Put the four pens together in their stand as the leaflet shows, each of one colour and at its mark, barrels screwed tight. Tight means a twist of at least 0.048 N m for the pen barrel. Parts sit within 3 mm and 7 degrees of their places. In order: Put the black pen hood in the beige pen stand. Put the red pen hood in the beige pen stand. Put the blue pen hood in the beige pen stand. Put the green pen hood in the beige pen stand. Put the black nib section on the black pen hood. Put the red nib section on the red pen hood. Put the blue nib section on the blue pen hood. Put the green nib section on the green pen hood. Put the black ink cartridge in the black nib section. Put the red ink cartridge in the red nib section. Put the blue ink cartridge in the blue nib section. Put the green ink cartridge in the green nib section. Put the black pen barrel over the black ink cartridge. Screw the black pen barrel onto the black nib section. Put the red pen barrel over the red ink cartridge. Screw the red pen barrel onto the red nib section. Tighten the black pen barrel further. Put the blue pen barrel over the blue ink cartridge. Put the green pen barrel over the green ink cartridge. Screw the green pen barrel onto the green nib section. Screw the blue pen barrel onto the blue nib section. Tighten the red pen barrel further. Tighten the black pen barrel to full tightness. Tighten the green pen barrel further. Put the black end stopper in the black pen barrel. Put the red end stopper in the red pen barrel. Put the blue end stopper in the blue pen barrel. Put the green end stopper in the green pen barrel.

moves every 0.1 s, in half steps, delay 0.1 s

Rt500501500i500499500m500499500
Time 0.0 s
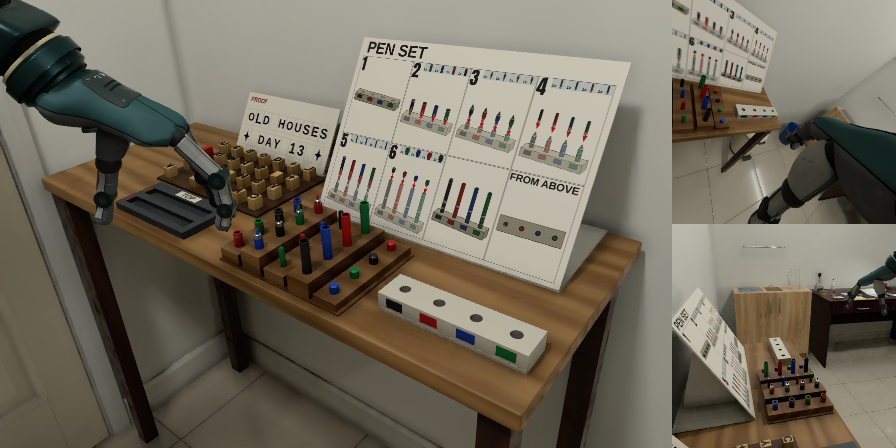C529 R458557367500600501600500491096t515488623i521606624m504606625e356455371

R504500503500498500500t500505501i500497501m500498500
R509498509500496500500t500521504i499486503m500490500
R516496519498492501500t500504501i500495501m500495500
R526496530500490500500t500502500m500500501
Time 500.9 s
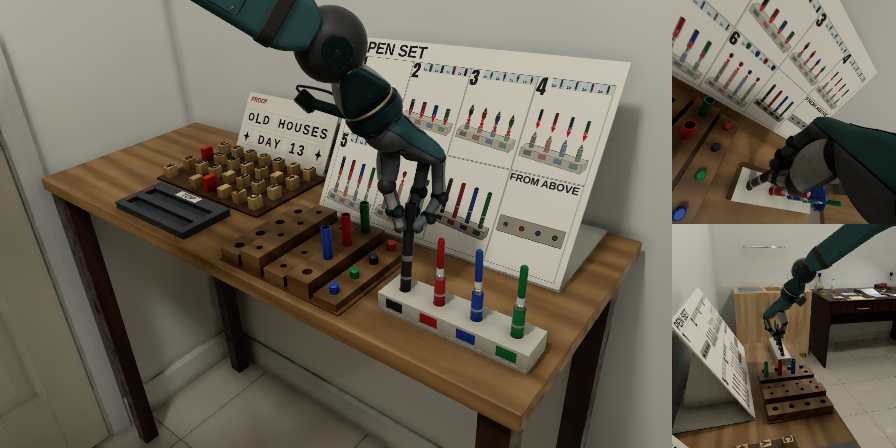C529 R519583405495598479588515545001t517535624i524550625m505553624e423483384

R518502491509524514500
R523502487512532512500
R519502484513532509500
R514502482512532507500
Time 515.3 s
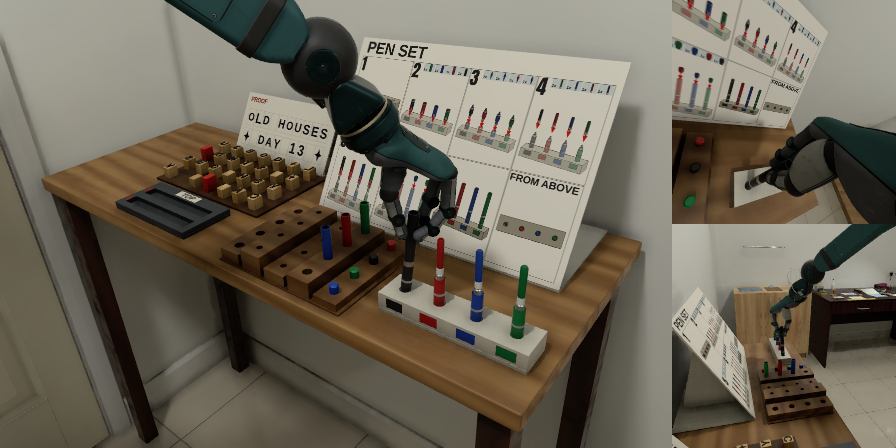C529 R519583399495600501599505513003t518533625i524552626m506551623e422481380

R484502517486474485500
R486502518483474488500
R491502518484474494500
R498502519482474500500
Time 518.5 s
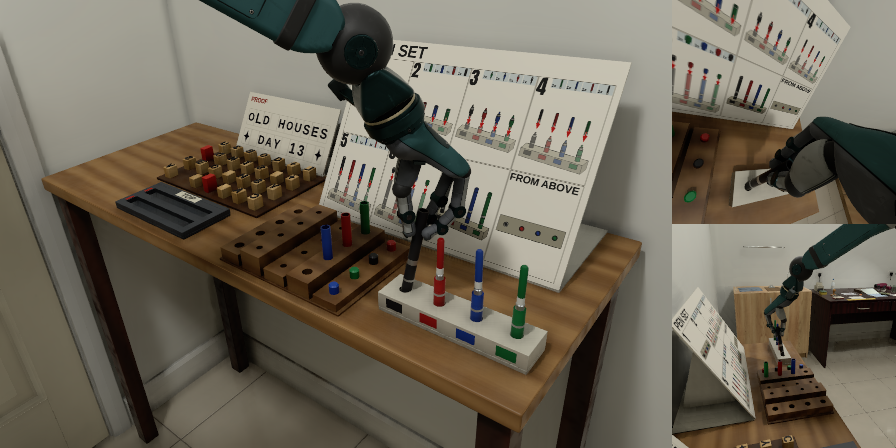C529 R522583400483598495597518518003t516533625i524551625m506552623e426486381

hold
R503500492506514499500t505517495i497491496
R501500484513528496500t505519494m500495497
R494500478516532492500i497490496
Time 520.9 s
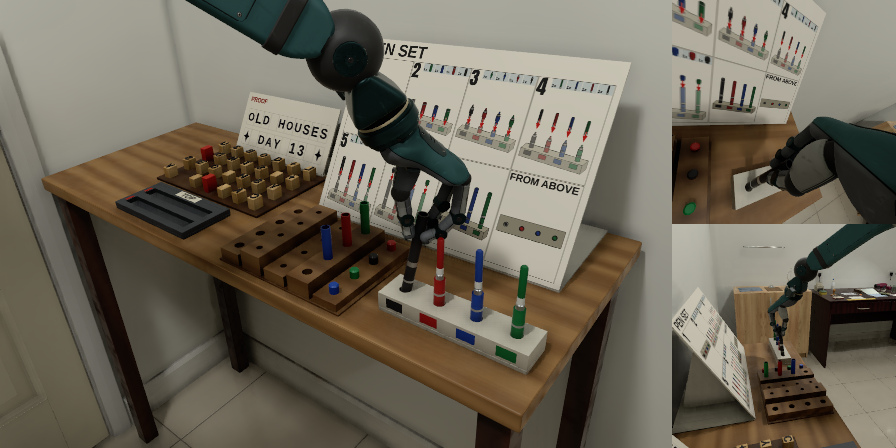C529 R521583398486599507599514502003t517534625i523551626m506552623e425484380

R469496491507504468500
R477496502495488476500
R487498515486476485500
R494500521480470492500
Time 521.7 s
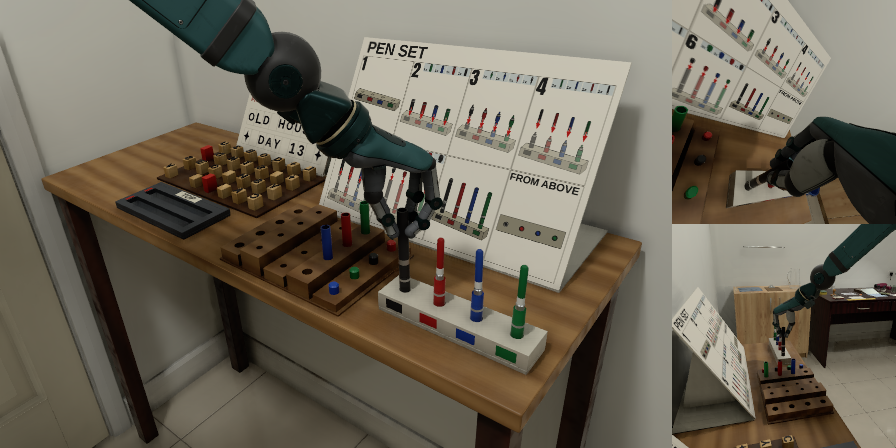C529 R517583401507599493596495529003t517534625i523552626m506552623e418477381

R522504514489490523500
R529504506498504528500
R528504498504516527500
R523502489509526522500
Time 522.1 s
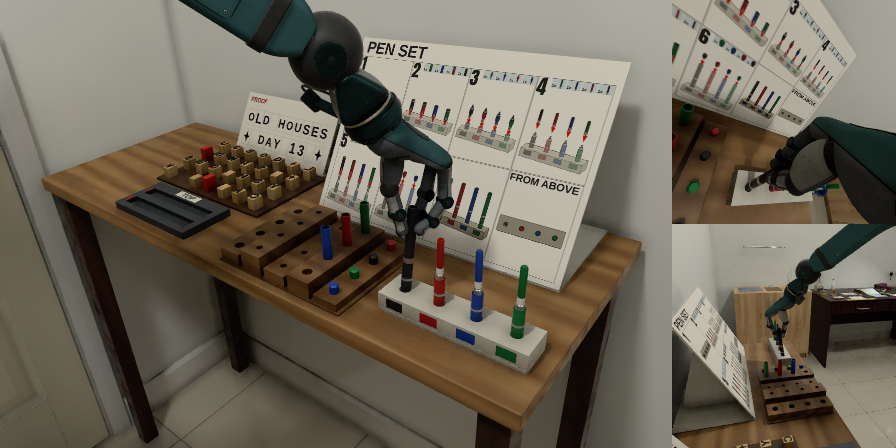C529 R520583402492599489595511530003t517533625i523551625m506552623e423482382

R519502484511530514500
R510502480513534505500t502519494i498490496
R500500478516534497500
R489498477516532488500
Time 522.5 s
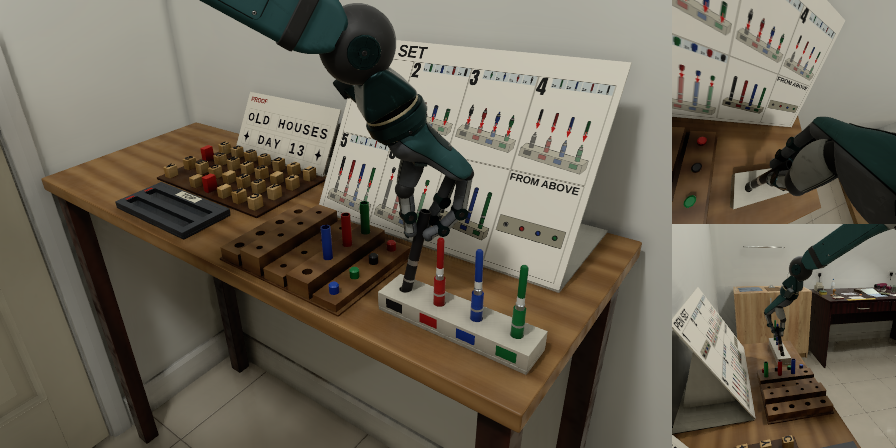C529 R523583400482598500598518511003t516533625i524551625m506552623e427486381

R482498477515526480500
R474498484511514472500
R470498493503502470500
R478498504493486477500
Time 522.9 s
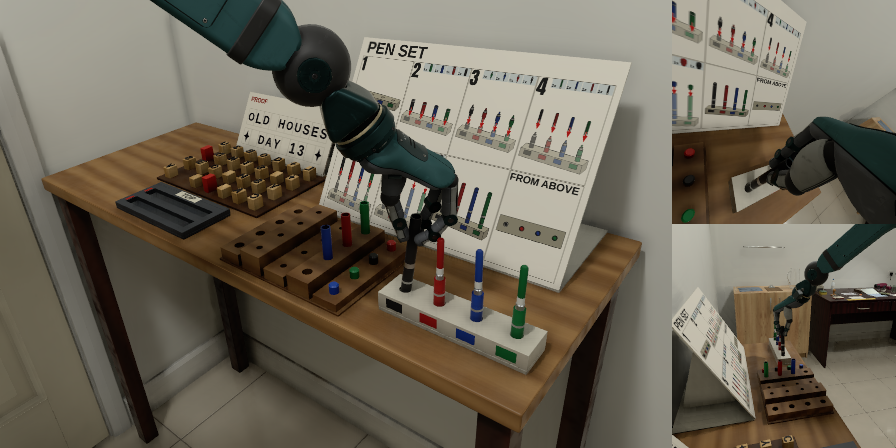C529 R518583396501599511600499498003t517534625i525551626m506552624e419478378

R489498514485476487500
R497500521479470494500
R497500521479468497500
R496500524477468498500
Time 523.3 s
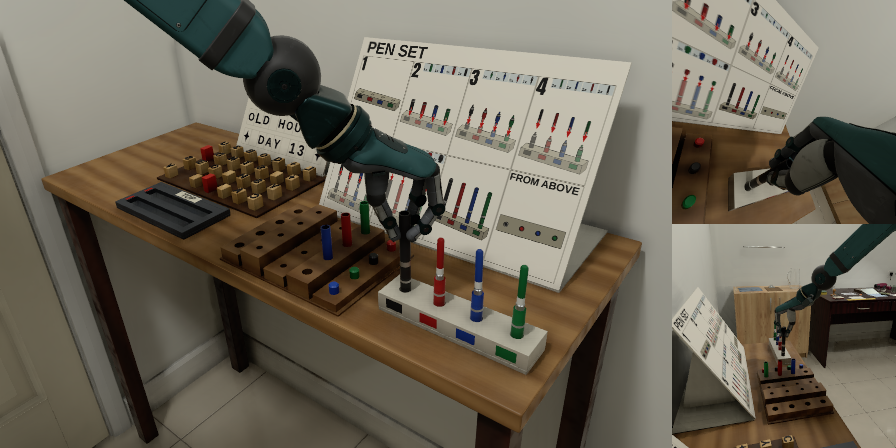C529 R517583399506600501599494515002t517534625i525551626m506552624e418477379

R500502522479470502500
R511504517485480514500
R523502511490492525500
R528504502499506530500
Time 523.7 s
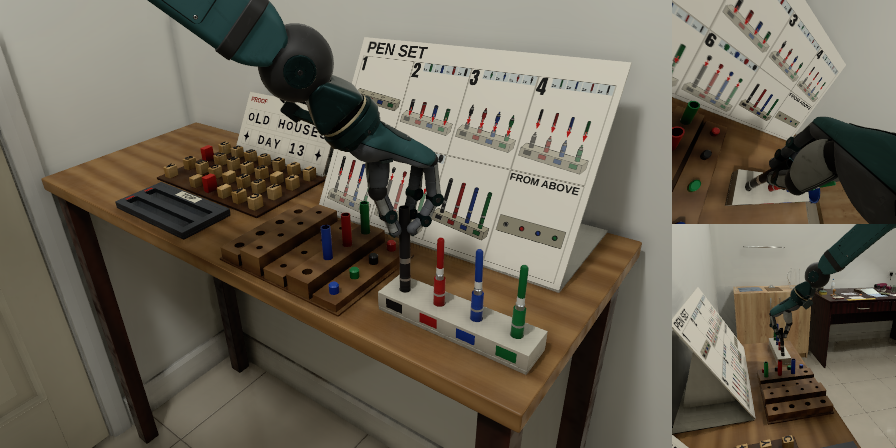C529 R518583402502599489594502533002t517534625i525551626m506552624e419478382

R528504493504518527500
R525504488510526520500
R519502484513532514500
R508500480515534504500
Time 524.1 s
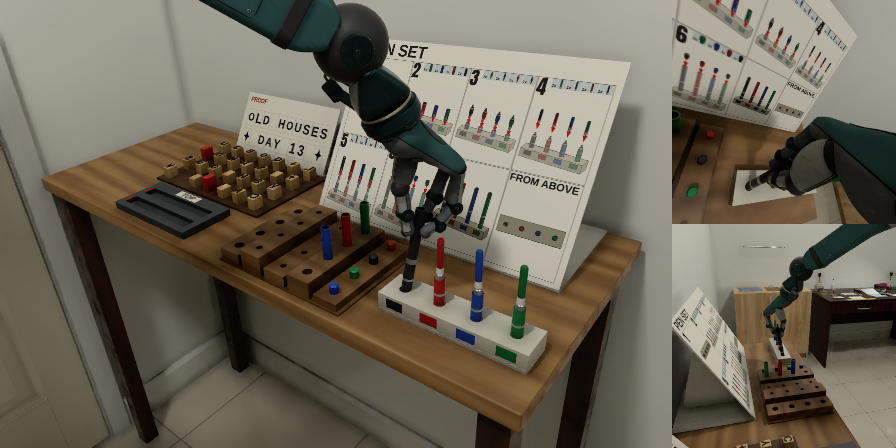C529 R522583401483598493596518521003t516533625i524550625m506552623e426486382

R500500478514532497500t504518494i497492496m500494497
R498500483509522496500
hold
hold
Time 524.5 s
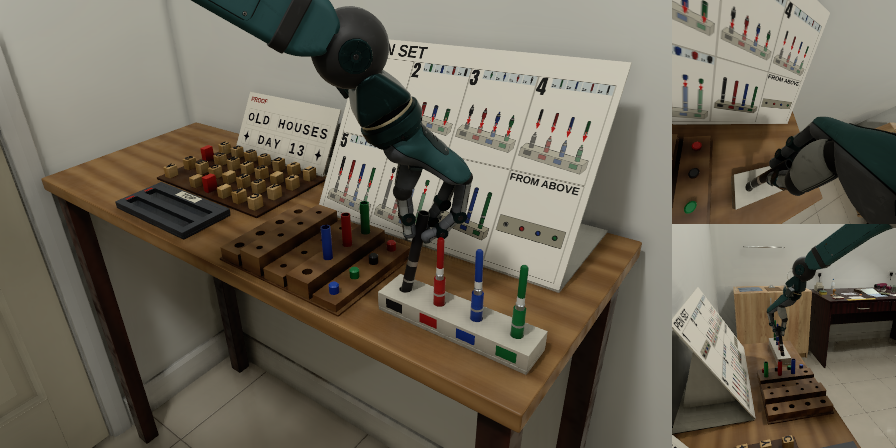C529 R522583398483598504598517505003t517534625i524551625m506552624e426485380

hold
R493500490506510490500
R483498484512518479500
R472498485510512471500
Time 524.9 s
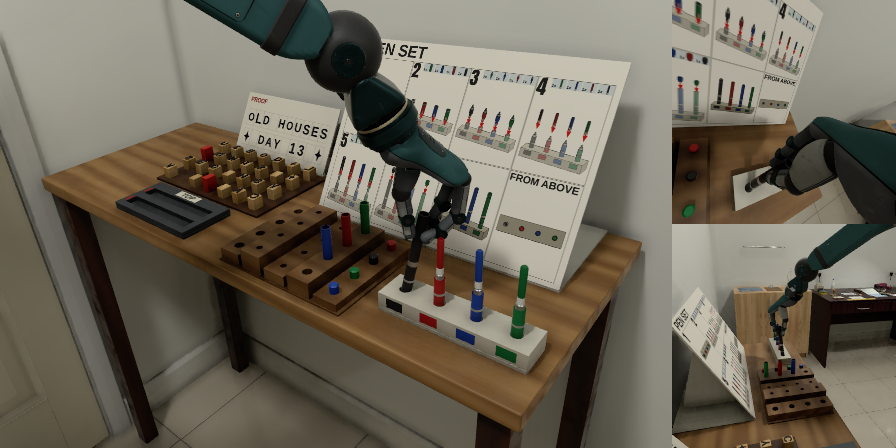C529 R521583398488599507599512501003t518534625i524552626m506552623e425484380

R470498493503500470500
R478498506494486478500t501517494i497489495
R488498517485476487500
R495500522479470494500
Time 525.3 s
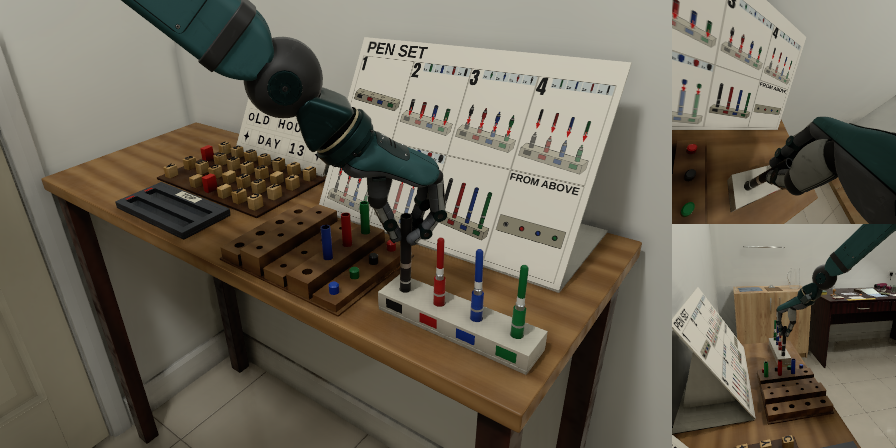C529 R517583397505600508600494505002t518534625i525552625m506552624e418477378

R498500523479468497500
R498500523478468500500
R500502522479470502500
R512502516485480514500
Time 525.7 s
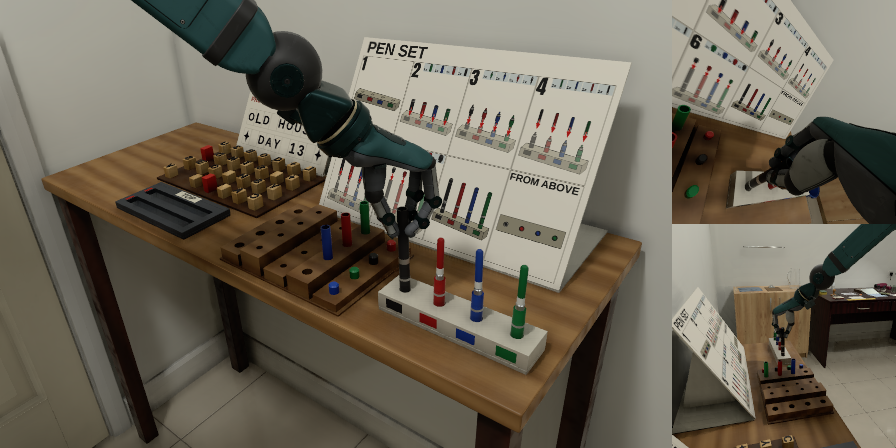C529 R517583401507600493596495528002t518534625i525551625m506552624e418477381

R526502512491494527500
R530502501500508531500
R528502493506520526500
R523502487511528519500
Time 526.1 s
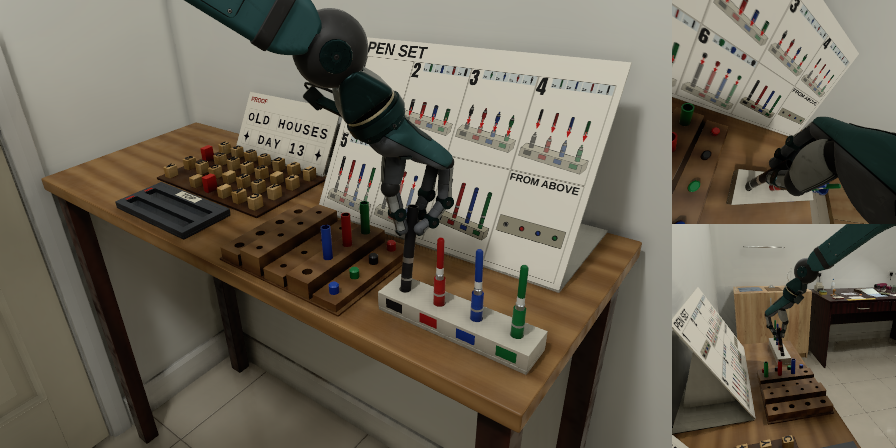C529 R520583402490599489595513530003t518533625i525550625m506551623e423482382

R518500482512532512500i496492497
R507500479515534504500
R495500507496488495500
hold
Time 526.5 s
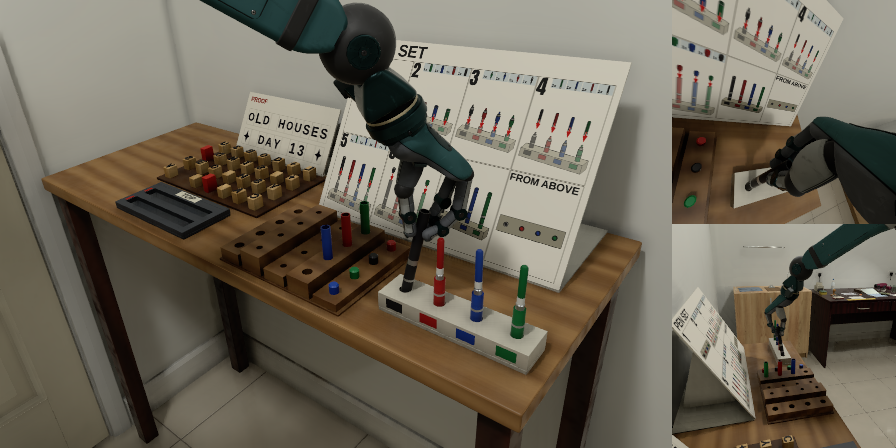C529 R522583399482598499598518512003t517533625i523551625m506552623e427486381

hold
Ri498489496m499496498
hold
R503502501
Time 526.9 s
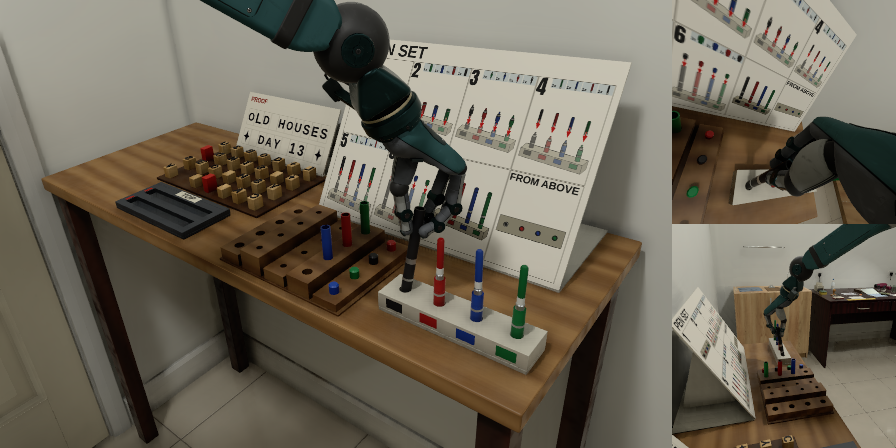C529 R521583401484598492596517523003t518533625i524551626m506551623e426485382

Rt500518494i497492496
R496500500503502492500
R489498501505502482500
R483498497505502478500
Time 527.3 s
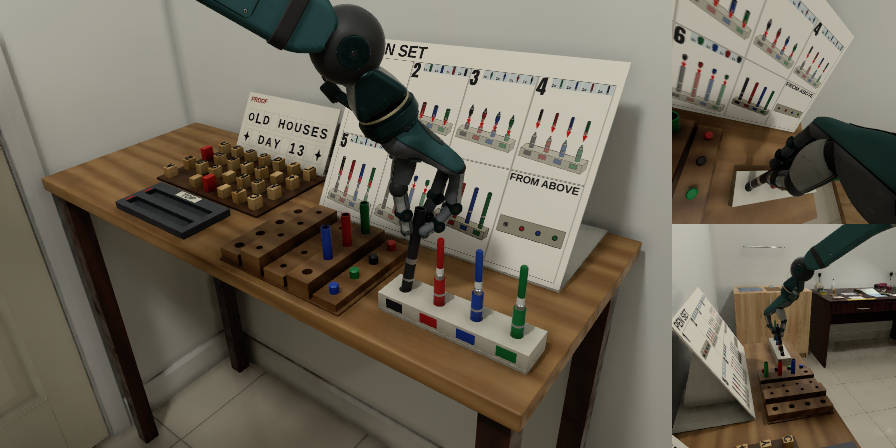C529 R521583401487599493596514523002t518534625i524551625m505551623e425485382

R481498494507504477500
R480498490510510480500i497490496
R481498489512512483500
R489498492508510489500
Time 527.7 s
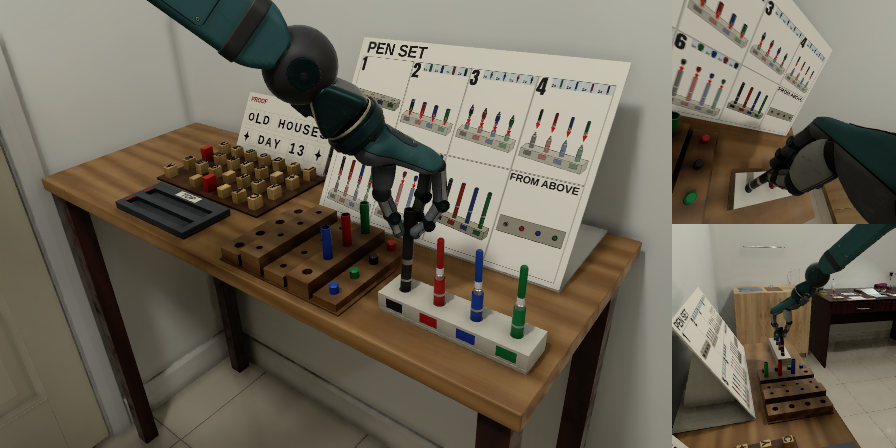C529 R518583400503600499598497518002t518535625i524552626m505551623e420479381

hold
hold
Rt499515495i497489495
hold
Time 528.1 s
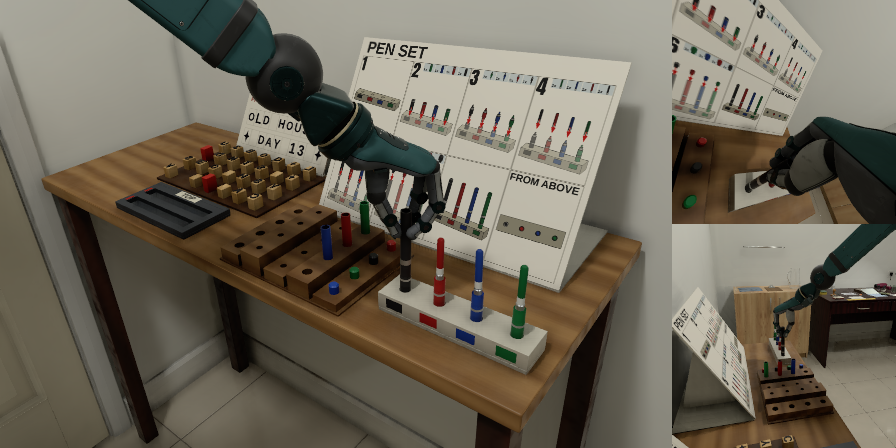C529 R517583399506600501599494515002t518535625i524552626m505552623e418477380

hold
Rt499508497i498495498m500497498
Rt500501500i500501500m500499500
Rt500498500i500503500m500502500
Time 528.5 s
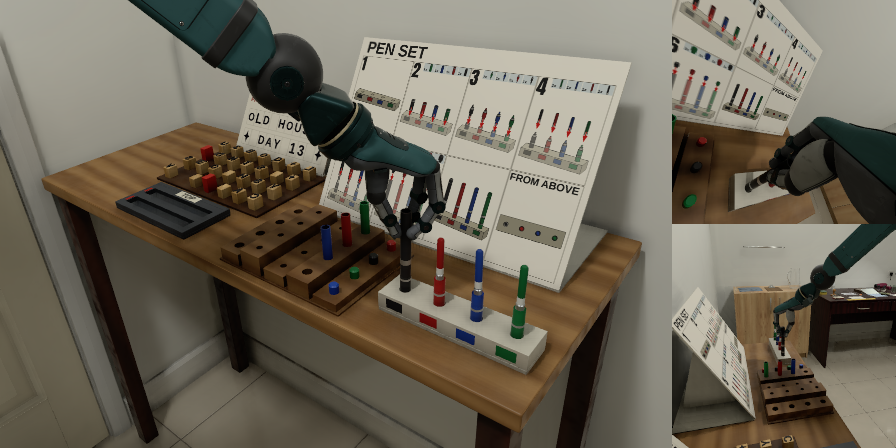C529 R517583399506600501599494515002t518535625i525552625m505552623e418477380

Rt500496500i500504500m500504500
Rt499491500i500511500m500510501
Rt498489499i499516500m501515501
Rt498495500i499512500m501511501
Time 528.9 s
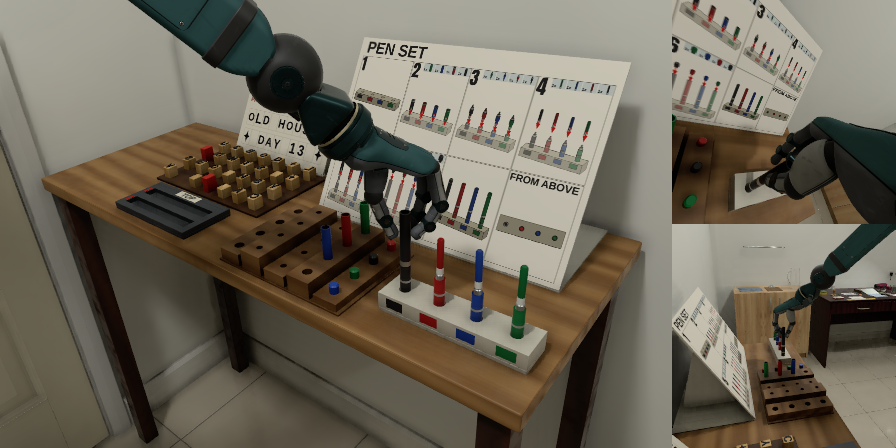C529 R517583399506600501599494515021t517526625i525563625m505562624e418477380

Rt499500500i499505500m501505501
Rt499502500
hold
R497500499
R495500498
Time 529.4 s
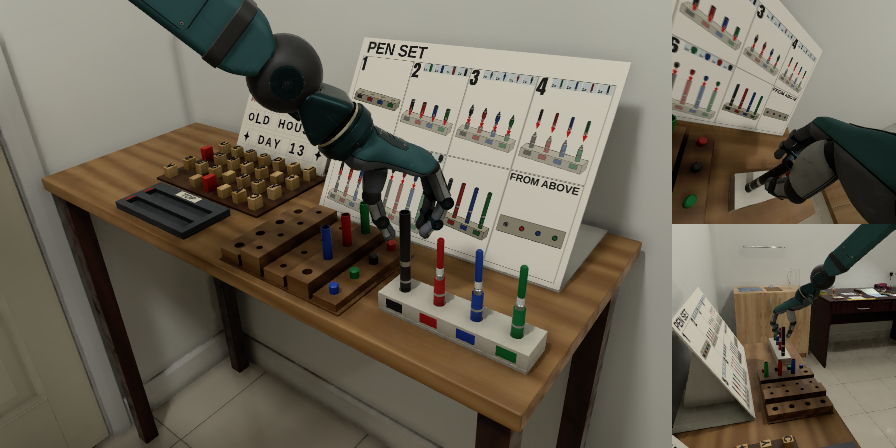C529 R517583399506600501599494515026t515526624i524568625m506567625e418477380

R493498499
hold
hold
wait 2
R499500498
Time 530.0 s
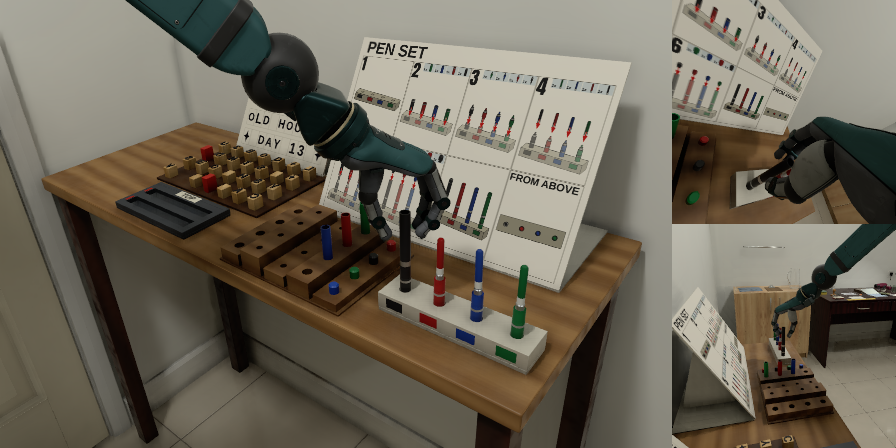C529 R516582399506600501599494515026t515526624i524568625m506567625e417476380

hold
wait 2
Rt500505500i500495500m500495500
hold
Ri500495500m500495500
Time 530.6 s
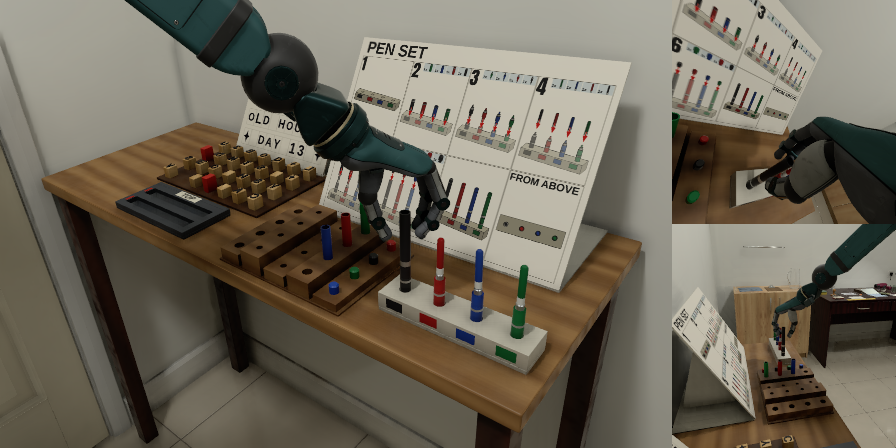C529 R516582399506600501599494515024t515527624i524567625m506566625e417476380

Rt500504500i500495500m500495500
Rt500504500i500495500m500495500
Rt500504500i500495500m500495500
Rt500504500i500495500m500495500
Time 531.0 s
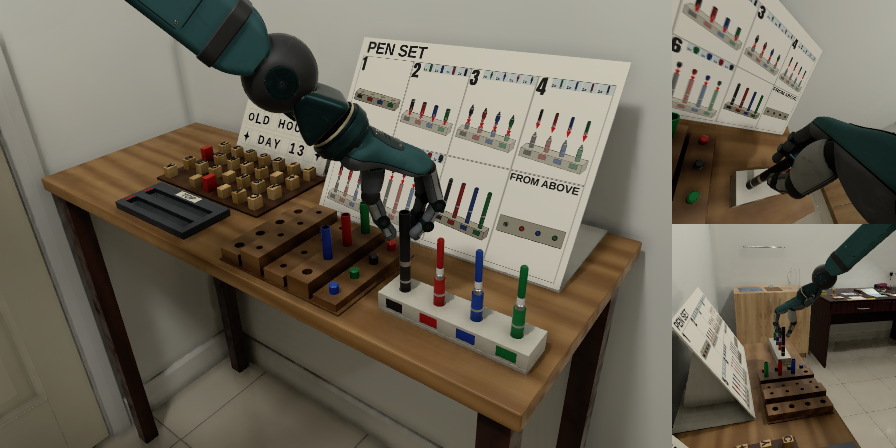C529 R516582399506600501599494515010t516533624i524559625m506558626e417476380

Rt500504500i500495500m500495500
Rt499500500i500494500m500497500
Rt500506498i499497499m500498498
Rt501513496i498496498m500495497
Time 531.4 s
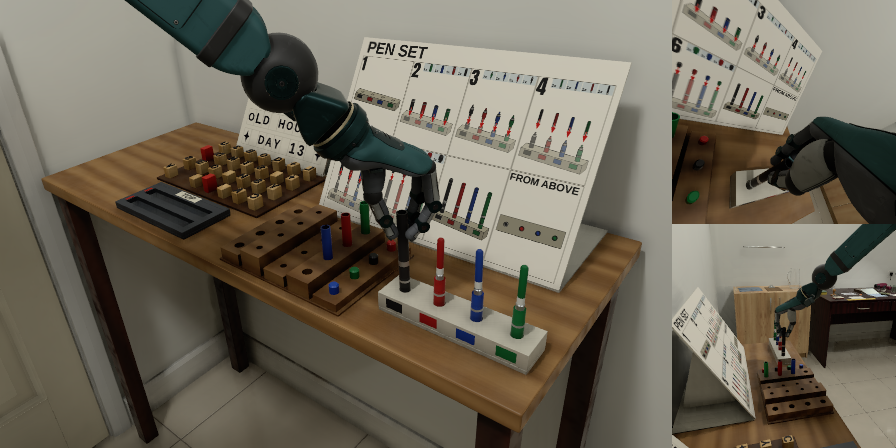C529 R516582399506600501599494515006t515534625i525555626m506555626e417476380

Rt502519493i498494497m500493496
Ri498493497
Ri498491496m499491496
hold
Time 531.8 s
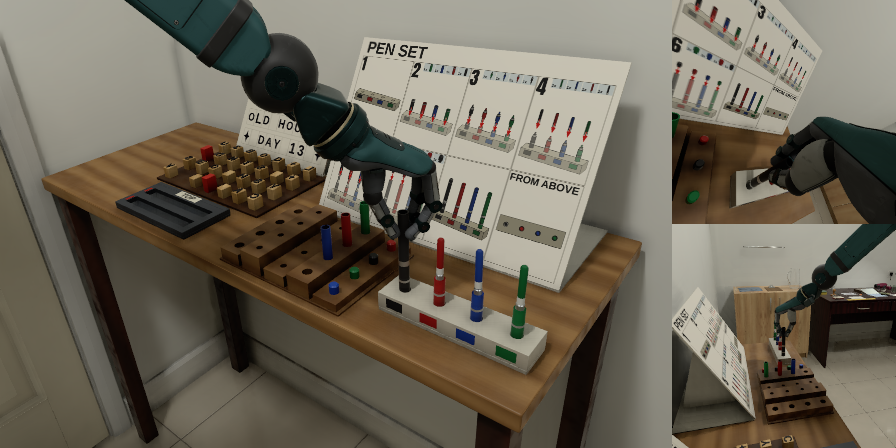C529 R516582399506600501599494515003t516537624i524555626m507555625e417476380

hold
R496500506493488495500
R494500514485478492500
R491502518481474494500
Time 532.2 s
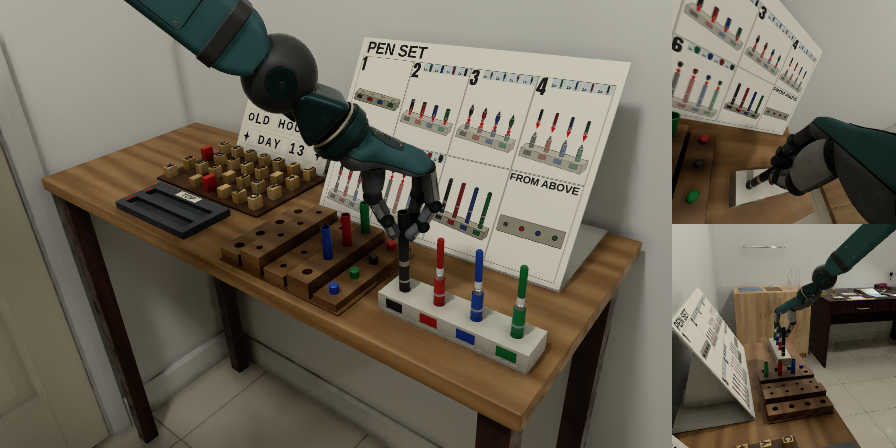C529 R516583399507600499598493518003t516537624i524555625m506554625e417476380

R493502517482474495500
R500502518481476502500
R505504520482476509500
R511506519481478516500
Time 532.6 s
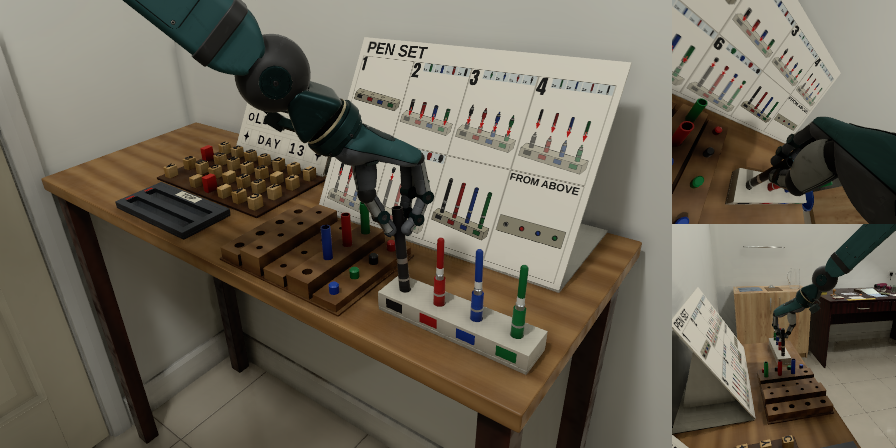C529 R515583402511599488593494537003t516537624i524555625m506554625e417476382

R513506518485482519500
R511504513491490513500
R504504507496496506500
hold
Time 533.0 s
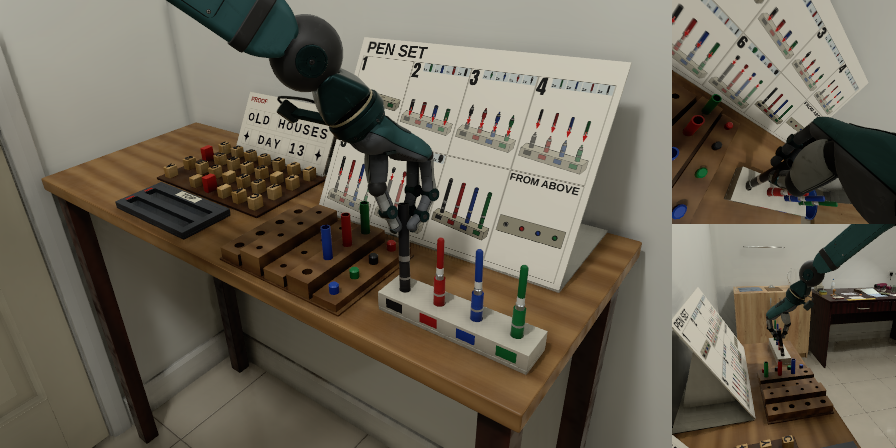C529 R517583405503598479587508548003t516536624i524554625m506553625e420480383

hold
R510502497505512506500
R517500489512526512500
R523502487514532515500
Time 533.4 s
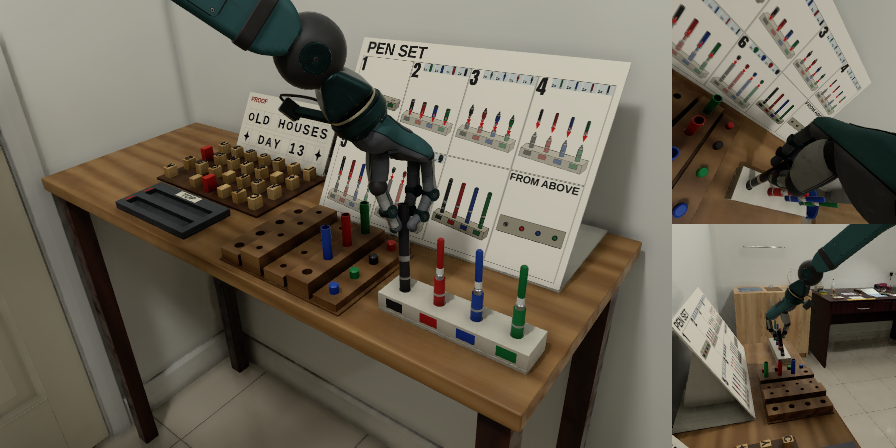C529 R517583404501598479588509547003t516536624i524554625m506553625e421480383

R523502484514532515500i498494498m500494497
R523502484512532516500
R523502482511532514500
R517502481512532510500
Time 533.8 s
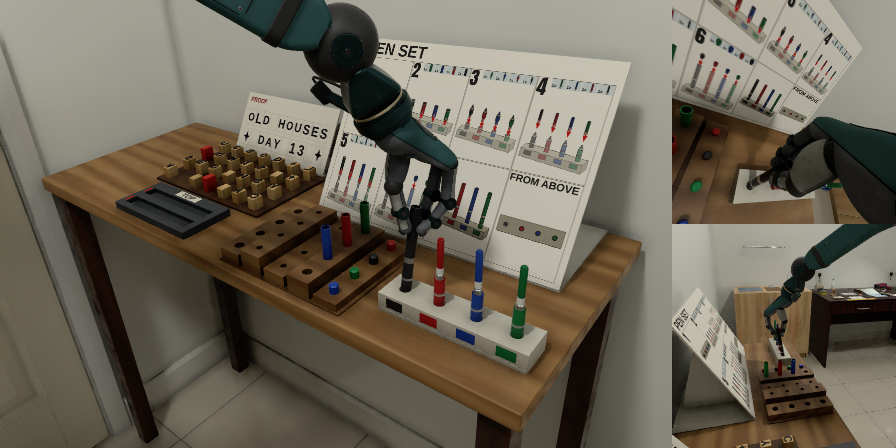C529 R521583402486598490595517528003t514535624i523553625m506553625e425485382

R510502480513534505500
R500502478515534495500
R493500477514530489500
R493500481509520491500t505518494m499492496
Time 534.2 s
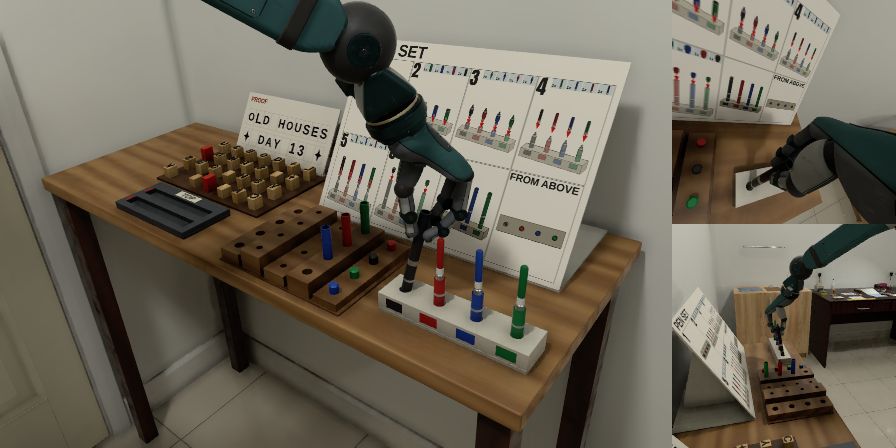C529 R522583399481598502598518508003t513535624i523553625m506554625e426486380

hold
R502502495
hold
hold
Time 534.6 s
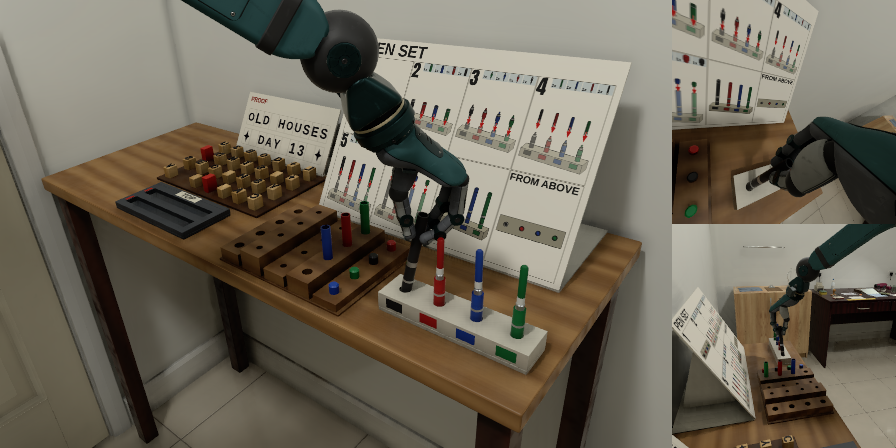C529 R521583398486599508599514500003t514536624i524554625m506553625e424483379

hold
hold
hold
hold
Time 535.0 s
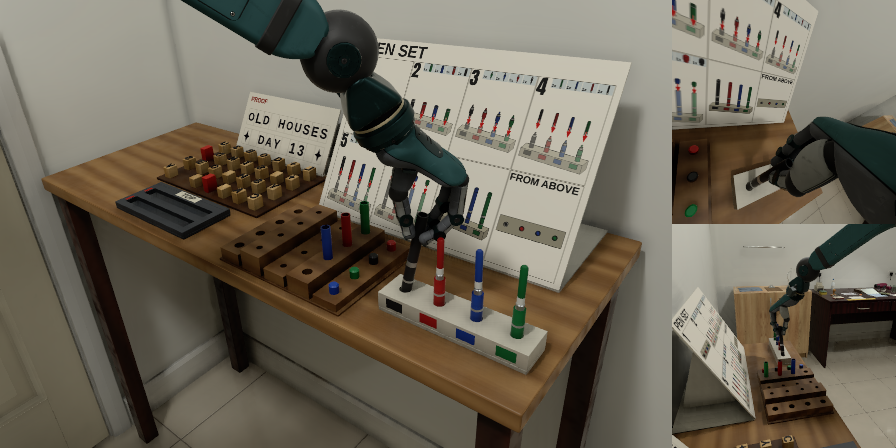C529 R521583398486599508599515500003t515536624i524554625m506553625e424483379

hold
hold
Rt503518494m500494497
hold
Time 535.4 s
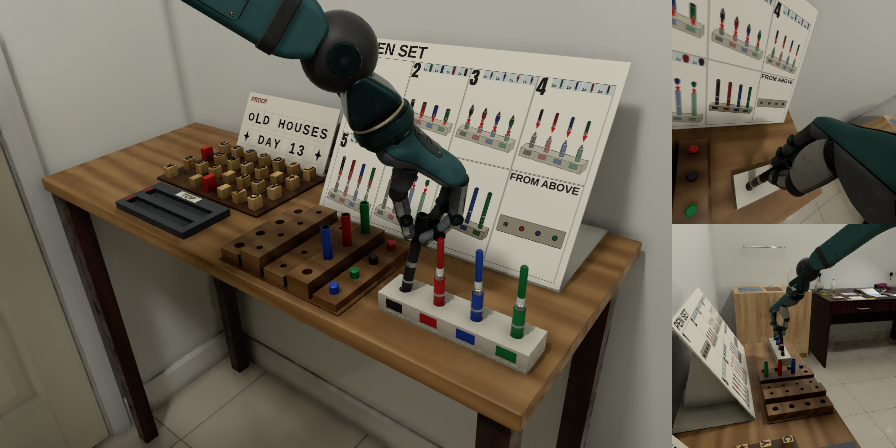C529 R521583398486599508599515500003t516535624i524554625m506553625e424483379

hold
hold
hold
hold
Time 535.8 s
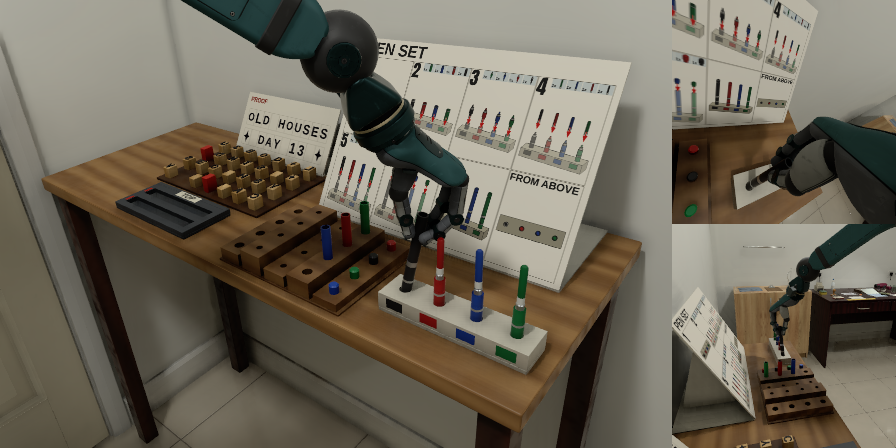C529 R521583398486599508599515500003t516536624i524555625m506553625e424483379

hold
hold
hold
hold
